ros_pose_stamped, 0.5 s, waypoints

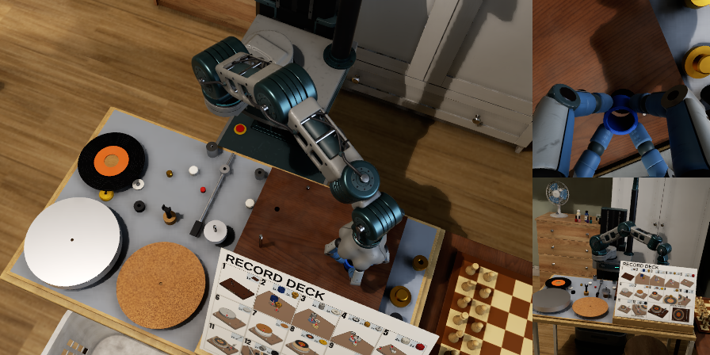R 459 402 857, 0 -1 -100, 96 29 0, 34, tips 0 -27 156, 26 0 156, 0 26 156, -27 0 156. Base. Camera 907 369 2053, -41 -18 -89, -42 91 1
pose: {position: {x: 0.4586, y: 0.4018, z: 0.8566}, orientation: {x: 0.595, y: 0.804, z: -0.004, w: 0.001}}
gripper: {position: 0.0340}
thumb: {thumb_x: 0.0000, thumb_y: -0.0270, thumb_z: 0.1559}
index: {index_x: 0.0260, index_y: 0.0000, index_z: 0.1563}
middle: {middle_x: 0.0000, middle_y: 0.0261, middle_z: 0.1562}
ring: {ring_x: -0.0269, ring_y: 0.0000, ring_z: 0.1558}
base: {forward: 0.0000, left: 0.0000, turn_left: 0.000}

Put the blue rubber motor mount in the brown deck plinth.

pose: {position: {x: 0.4587, y: 0.4071, z: 0.8495}, orientation: {x: 0.594, y: 0.804, z: 0.000, w: 0.001}}
gripper: {position: 0.0194}
thumb: {thumb_x: 0.0000, thumb_y: -0.0201, thumb_z: 0.1534}
index: {index_x: 0.0131, index_y: 0.0000, index_z: 0.1504}
middle: {middle_x: -0.0010, middle_y: 0.0150, middle_z: 0.1513}
ring: {ring_x: -0.0151, ring_y: 0.0000, ring_z: 0.1511}
